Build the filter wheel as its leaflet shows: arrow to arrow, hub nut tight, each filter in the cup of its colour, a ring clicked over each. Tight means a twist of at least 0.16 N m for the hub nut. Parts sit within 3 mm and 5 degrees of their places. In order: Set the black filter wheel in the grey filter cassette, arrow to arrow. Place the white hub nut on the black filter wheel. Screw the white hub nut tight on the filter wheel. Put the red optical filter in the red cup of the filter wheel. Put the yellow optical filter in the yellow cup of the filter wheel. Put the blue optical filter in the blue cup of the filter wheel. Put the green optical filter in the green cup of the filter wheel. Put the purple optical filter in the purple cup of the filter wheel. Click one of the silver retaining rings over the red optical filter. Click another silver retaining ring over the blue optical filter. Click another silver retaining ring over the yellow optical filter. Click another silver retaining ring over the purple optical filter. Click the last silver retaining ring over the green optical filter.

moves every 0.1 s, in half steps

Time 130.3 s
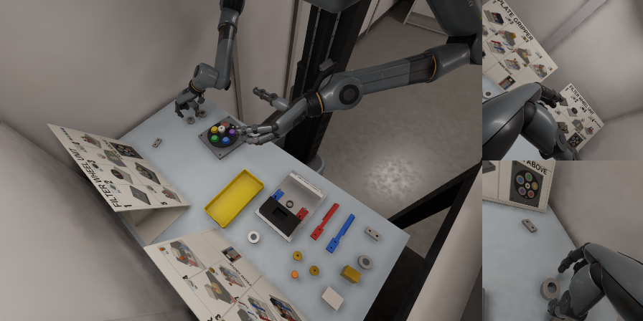C558 R432683426498600500401498511032t517514623i526579625m506544575r487540567e484611507 L500606352409509540536470588096t517513622i529394623m506393625r482393621e636589385

R499512503
R501502502500500500500
R500500500
hold
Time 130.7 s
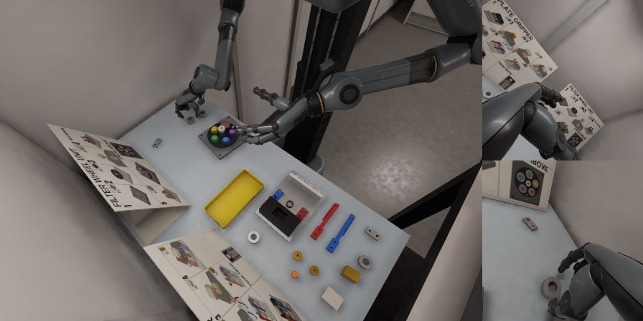C558 R432683426498600500401498511032t517514623i526579625m506544575r487540567e484611506 L500606353409509540536470588096t517513622i529394623m506393625r482393621e636589385

R499502498
R501508497
R502510499
R502510499
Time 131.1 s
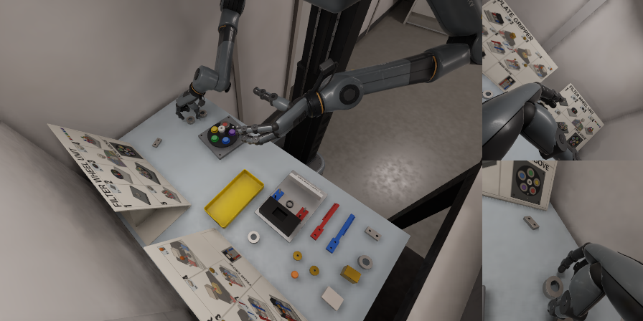C558 R432685426498600500401498511032t517514623i526579625m506544575r487540567e485611506 L500606352409509540536470588096t517513622i529394623m506393625r482393621e636589385

R500510500500502500500
R500512500
R499512498
R499510498
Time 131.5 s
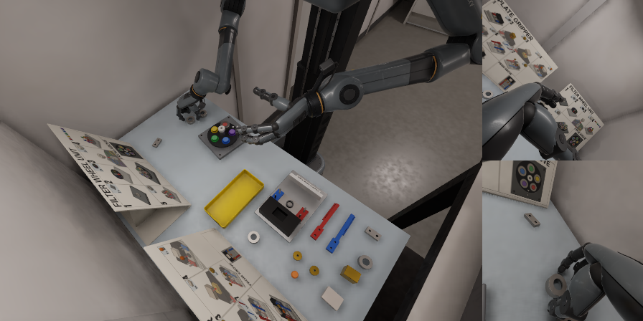C558 R432688426498600500401498512032t517514623i526579625m506544575r487540567e485611504 L500606352409509540536470588096t517513622i529394623m506393625r482393621e636589385

R500510500
R500510500
R500510500
R501500502
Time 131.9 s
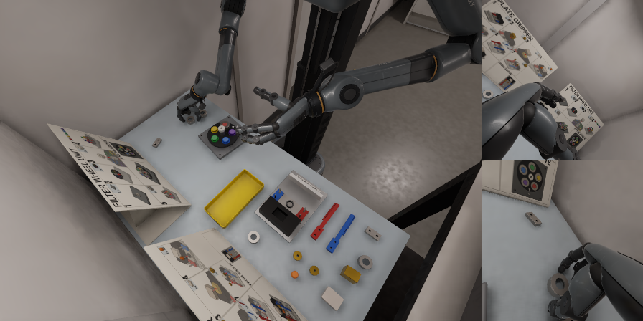C558 R432689425498600500401498512032t516514623i526579625m506544575r487540567e485611503 L500606353409509540536470588096t517513622i529394623m506393625r482393621e636589385

hold
hold
hold
R500500500
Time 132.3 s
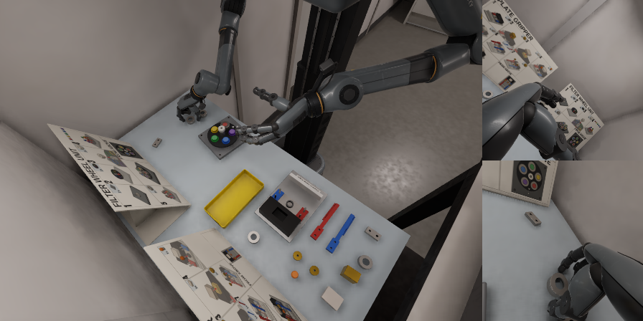C558 R432689426498600500401498512032t517513623i526579625m506544575r487540567e485611504 L500606352409509540536470588096t517513622i529394623m506393625r482393621e636589385

hold
Rt500504500i500496500
R500496500t500505500i500495500
R498496501
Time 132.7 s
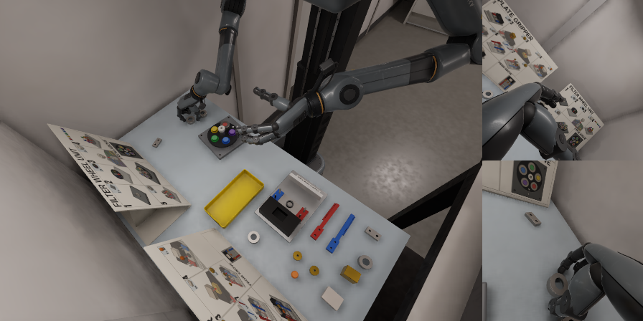C558 R432688426498600500401498512027t517516623i526576625m506544575r487540567e485611504 L500606352409509540536470588096t517513622i529394623m506393625r482393621e636589385

Rt500504500i500495500
R500498500t500504500i500495500
Ri500495500
Rt500503500i500495500
